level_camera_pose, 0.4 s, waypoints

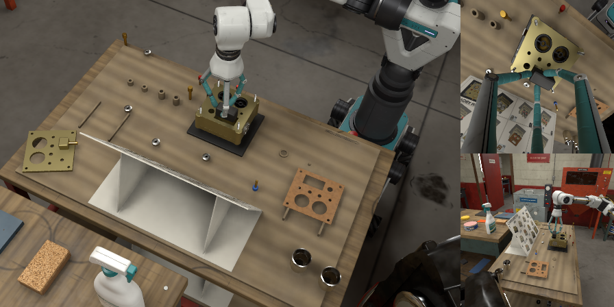R 52 1110 903, -1 100 -2, 90 0 -43, 30, tips 0 -20 199, 19 11 199, -19 11 200. Base. Camera 1250, 5 83 56, 100 -7 0
R513777476499600498590500457030t500500500i500500500m500500500 B500500500

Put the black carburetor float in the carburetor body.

R513780476499600498590500456016t500504498i491496498m510496497
